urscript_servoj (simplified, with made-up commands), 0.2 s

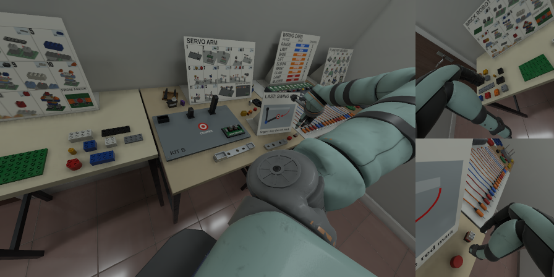R joints 65 140 -110 94 -110 51 -98, 97 -772 877, -2 1 -100, -42 -91 0, 16, tips 13 19 104, 13 59 106, 5 37 62. L joints 106 89 -54 118 123 -107 90, 492 252 1102, 0 0 -100, -100 0 0, 81, tips 13 10 103, 18 -89 104, 3 -90 105. Torso joints 154. Base. Head -49 41. Camera 172 -65 1262, 32 -57 -75, -73 -66 18
right: servoj([1.1285, 2.4416, -1.9216, 1.6354, -1.9200, 0.8977, -1.7096])
right: rq_move(205)
right: set_thumb([0.013, 0.019, 0.104])
right: set_index([0.013, 0.059, 0.106])
right: set_middle([0.005, 0.037, 0.062])
left: servoj([1.8520, 1.5590, -0.9491, 2.0591, 2.1492, -1.8683, 1.5709])
left: rq_move(0)
left: set_thumb([0.013, 0.010, 0.103])
left: set_index([0.018, -0.089, 0.104])
left: set_middle([0.003, -0.090, 0.105])
set_torso([0.154])
set_base([0.000, 0.000, 0.0000])
set_head([-0.8568, 0.7096])

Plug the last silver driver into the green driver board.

right: servoj([1.1903, 2.4143, -2.0863, 1.5907, -1.9795, 0.6598, -1.6331])
right: rq_move(204)
right: set_index([0.013, 0.058, 0.106])
left: servoj([1.8518, 1.5584, -0.9496, 2.0585, 2.1482, -1.8689, 1.5708])
set_base([0.000, 0.000, -0.0001])
